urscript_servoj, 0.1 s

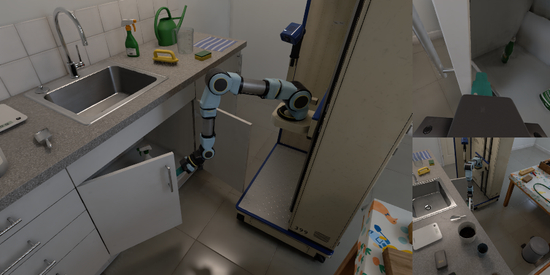R joints 48 68 8 108 -2 -53 -9, 661 -556 533, 66 -52 -54, -62 -79 0, 0. Torso joints 480. Camera 1297 87 1502, -66 -43 -62, -54 84 -1
servoj([0.8431, 1.1893, 0.1418, 1.8888, -0.0391, -0.9290, -0.1555])
rq_move(255)
set_torso([0.480])

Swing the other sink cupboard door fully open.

servoj([0.7642, 1.2062, 0.1645, 1.9022, 0.0216, -0.9834, -0.1811])
